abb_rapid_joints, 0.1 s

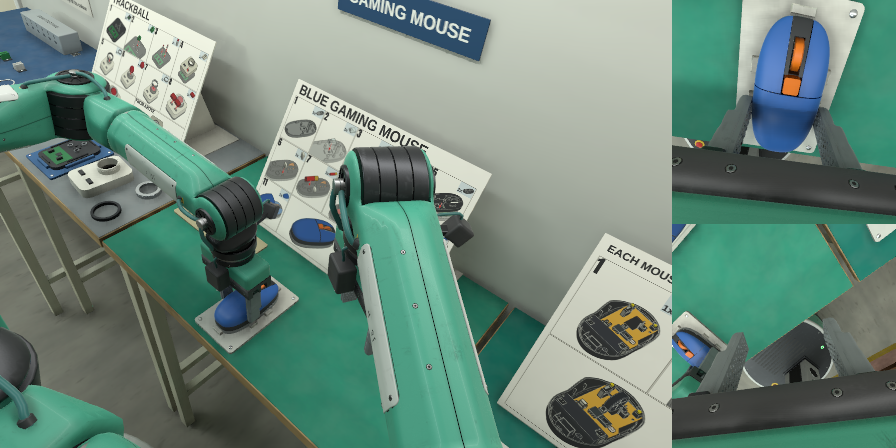R joints 75 83 -55 125 -80 107 -100, 409 -422 1002, 0 1 -100, -60 -80 -1, 71. L joints 83 -7 -92 91 -97 88 -89, 430 -191 836, 0 0 -100, -14 -99 0, 58. Torso joints 546. Camera 75 -563 1478, 65 37 -67, 55 -83 7
T_ROB_R: MoveAbsJ [74.7,83.5,-55.2,125.0,-79.8,106.7,-100.4], vmax, fine, tool0;
T_ROB_R: g_MoveTo 71.0;
T_ROB_L: MoveAbsJ [83.2,-7.3,-92.5,90.9,-97.2,88.4,-89.4], vmax, fine, tool0;
T_ROB_L: g_MoveTo 57.7;
Set_torso [545.5];

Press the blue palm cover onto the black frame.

T_ROB_R: MoveAbsJ [74.8,83.4,-55.1,124.8,-79.8,106.8,-100.5], vmax, fine, tool0;
T_ROB_L: MoveAbsJ [82.8,-7.4,-92.8,90.6,-97.1,88.3,-89.6], vmax, fine, tool0;
T_ROB_L: g_MoveTo 51.7;
